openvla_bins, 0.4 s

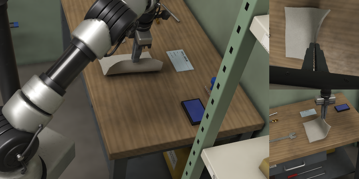R 3 -117 1418, -13 60 79, 23 79 -56, 4. Camera 1868, 9 -69 -72

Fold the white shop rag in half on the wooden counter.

117 103 143 137 122 124 0
